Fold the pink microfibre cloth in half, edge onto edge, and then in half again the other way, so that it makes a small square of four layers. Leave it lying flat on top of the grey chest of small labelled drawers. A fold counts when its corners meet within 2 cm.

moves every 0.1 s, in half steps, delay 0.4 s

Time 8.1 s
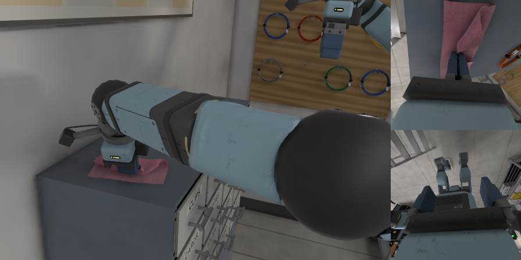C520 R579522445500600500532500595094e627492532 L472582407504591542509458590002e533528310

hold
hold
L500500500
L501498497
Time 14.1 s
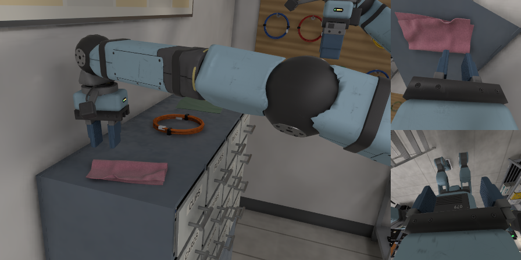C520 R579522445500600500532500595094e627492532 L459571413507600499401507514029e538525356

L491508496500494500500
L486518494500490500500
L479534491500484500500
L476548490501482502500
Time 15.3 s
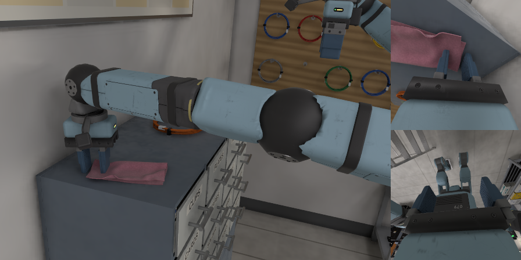C520 R579522445500600500532500595094e627492532 L454585411506600500400506501029e538536361

hold
L504506500
L502508499
L502508499
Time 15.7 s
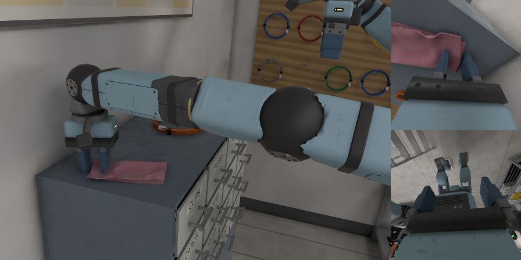C520 R579522445500600500532500595094e627492532 L454585411505600500400505501030e537535359

L503508501
L503506501
L503500501499500503500
L503488501501500506500
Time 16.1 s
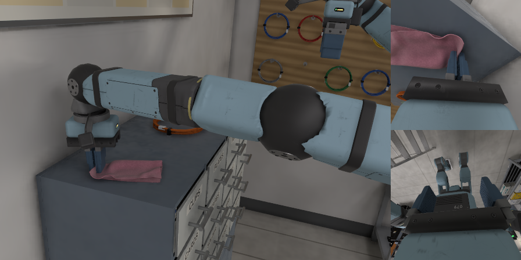C520 R579522445500600500532500595094e627492532 L455584411505600500400505501003e537534357

L509468500499500512500
L515454499501500518500
L520456499502502517500
L520468499502500512500
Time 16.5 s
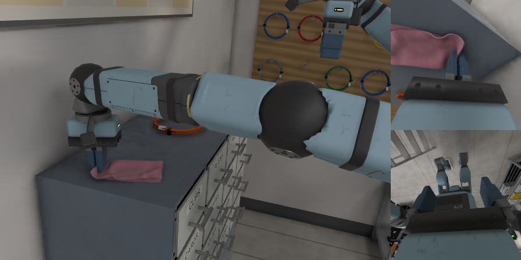C520 R579522445500600500532500595094e627492532 L456583411503600500400503501003e536531354

L509486500
hold
hold
hold
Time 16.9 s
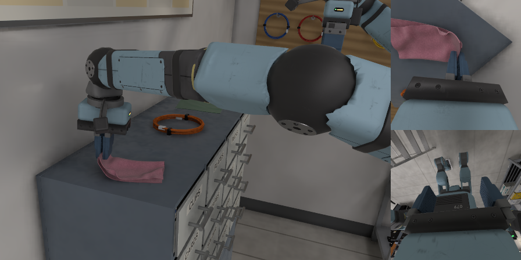C520 R579522445500600500532500595094e627492532 L460575411491600500400491501003e536518343

L503496501499500503500
L513488502499500507500
L524480503499498512500
L543476504499494519500
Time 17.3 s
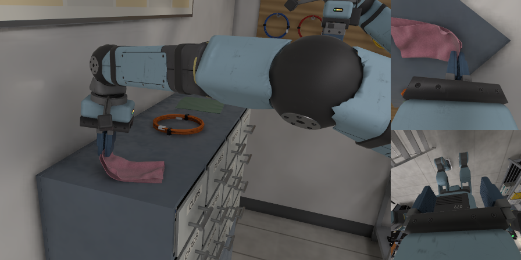C520 R579522445500600500532500595094e627492532 L460574411491600501400491501003e536517342

L559478504500494525500e515442449
L568486504501494527500e513454448
L570500503500494525500e514460463
L564518504500496516500e514468479
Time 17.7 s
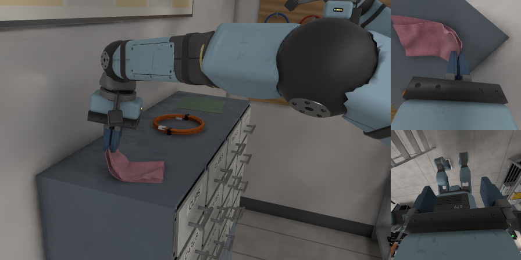C520 R579522445500600500532500595094e627492532 L465571412481598499402481499003e538509337

L557532505499500507500e503492485
L543538504499500503500e491516487
L525538500e489522492
L512532501
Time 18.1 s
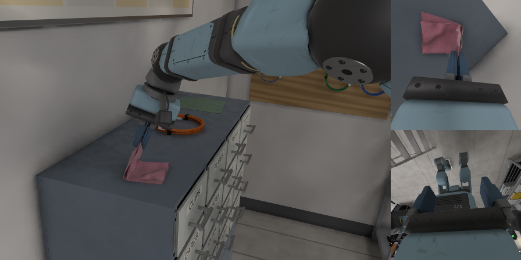C520 R579522445500600500532500595094e627492532 L480571413464593498407464495003e541500329

L505520502
L501508502
hold
hold
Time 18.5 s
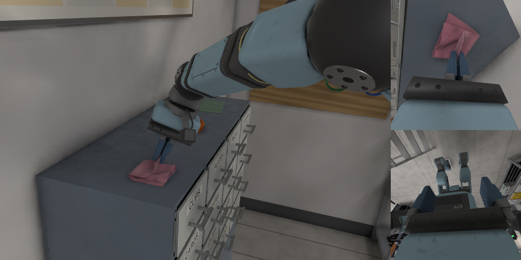C520 R579522445500600500532500595094e627492532 L487579413463593498407463495003e540503327

hold
L504500498500510500500
L507500496501522502500
L507500496501528502500
L509500495500530500500
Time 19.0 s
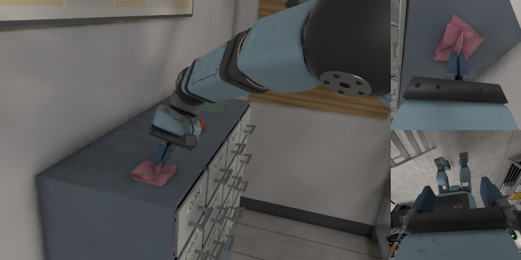C520 R579522445500600500532500595094e627492532 L487580414463593498407463495003e540504327

L509502495500532500500
L509502495500530500500
L507500496500524500500
L505500497500518500500
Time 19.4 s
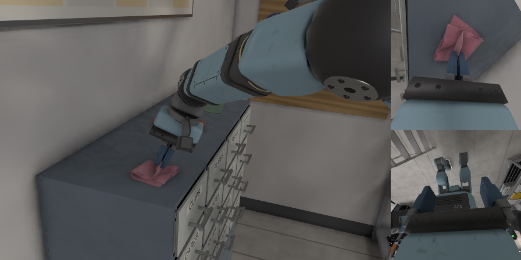C520 R579522445500600500532500595094e627492532 L488580413463593505408462511003e539504322

L502500499500510500500
hold
hold
hold
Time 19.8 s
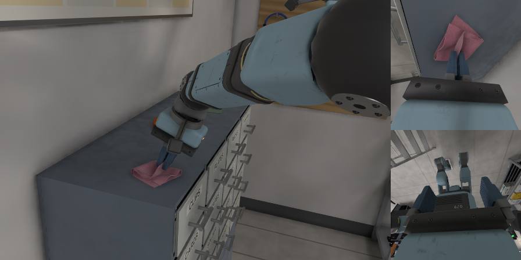C520 R579522445500600500532500595094e627492532 L490580412464593512412462529003e539506317

L502502499500500500517
hold
L500500500
hold
L498500501497504495500
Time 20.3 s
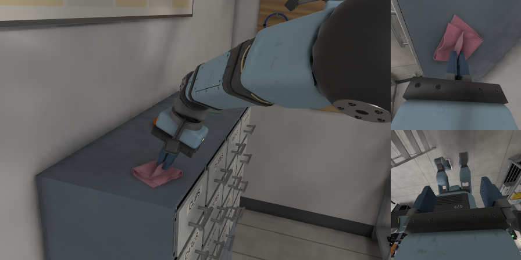C520 R579522445500600500532500595094e627492532 L490580412464593513413462531003e539506316

L498500501494510489500
L499502498493516483504
L500502496490520478500
L502504492487522475500
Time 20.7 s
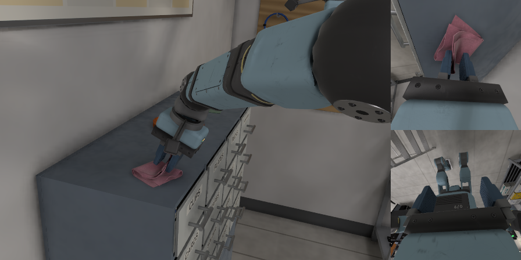C520 R579522445500600500532500595094e627492532 L490580412465593513413463532020e539506316

L507502492488524477500
L511504487487524480500
L519506481487524480500e498504505
L524506478486520483500
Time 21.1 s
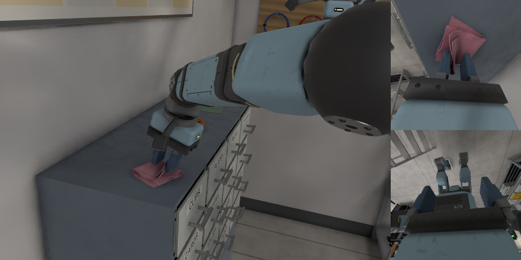C520 R579522445500600500532500595094e627492532 L490580411480597510414478545024e537511317

L526508477487512484497
L522510481488506486500
L514510488488502486500
L506498494490500490503
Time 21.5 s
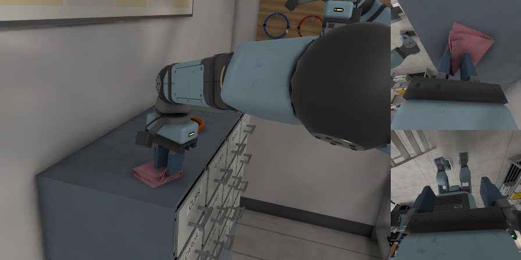C520 R579522445500600500532500595094e627492532 L494581408497600502421496562024e536513318

L504480498
L501454502500498500513
L499426503
L498410505505498504518
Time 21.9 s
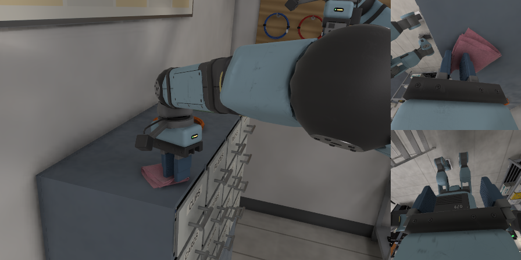C520 R579522445500600500532500595094e627492532 L498583404508599493425510565021e536514320

L496410514508496511500
L494428514509496513508e515462494
L495452512507496510500e512474496
L497474506505498504500e506486499
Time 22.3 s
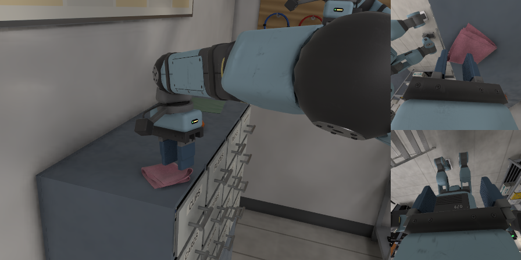C520 R579522445500600500532500595094e627492532 L498571405508599493424511564044e538508319

hold
hold
hold
hold
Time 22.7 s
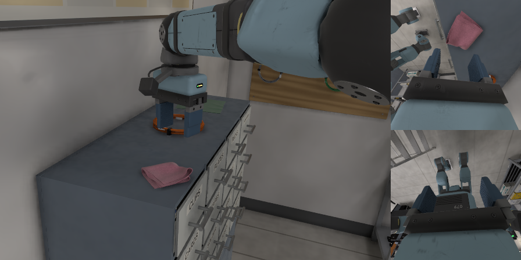C520 R579522445500600500532500595094e627492532 L497557407500600499422501562060e540502318

L504510498501488502464
L505520497502474504500
L506528494500460504500
L507536492501448506500
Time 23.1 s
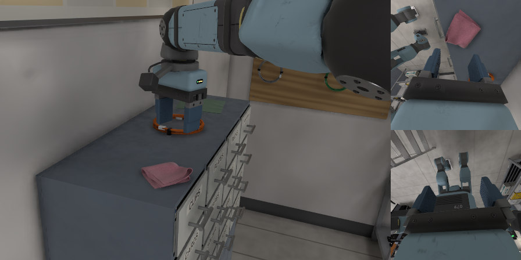C520 R579522445500600500532500595094e627492532 L497556407500600500422500562060e540502318

L508540494501444506500
L508540494501444506500e504490500
L508540494501444506500e505490502
L510538493501444506500e505490502
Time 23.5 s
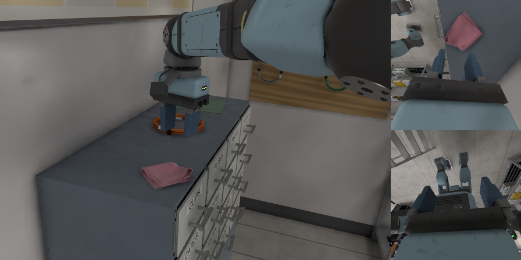C520 R579522445500600500532500595094e627492532 L498561407497600500409498542024e541501316

L508536494501448506500e505492504
L506532494501458506500e503494505
L503528496502476504500e500500504
L502526499e497506504
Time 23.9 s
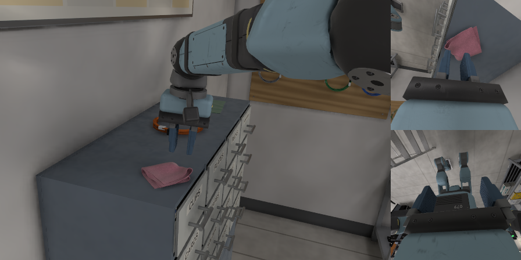C520 R579522445500600500532500595094e627492532 L500570405493600499400493499024e541500316

L500524500e495510503
L500524500
L500524500
L500522500
